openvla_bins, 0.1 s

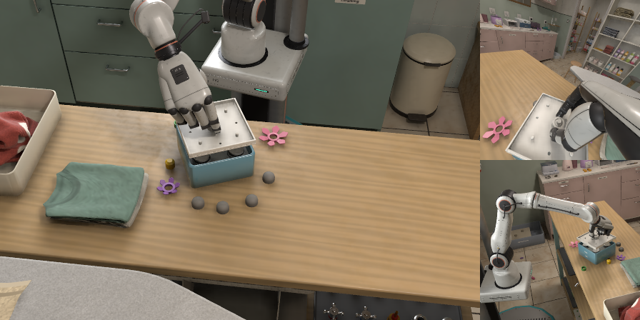R -66 -96 1416, 31 59 75, 29 69 -66, 11, tips 21 43 176, 22 89 178, 10 62 96, -14 57 85, -30 57 77. Camera 1087, 1 -70 -72

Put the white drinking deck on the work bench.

130 117 117 128 128 128 0 128 128 128 128 128 128 128 128 127 128 128 127 128 128 127
